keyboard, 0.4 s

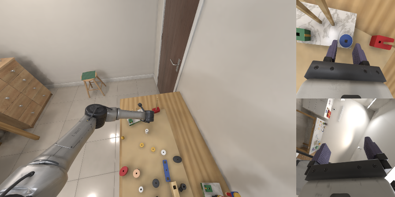R 83 -156 -466, -81 20 -56, 15 -84 -52, 94. L -33 754 418, -22 85 48, 91 0 42, 44. Base. Head 25 51. Camera 833, 0 78 63, 100 0 0

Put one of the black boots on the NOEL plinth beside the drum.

L> d34 r17 s69 k2 e10 l1 z2
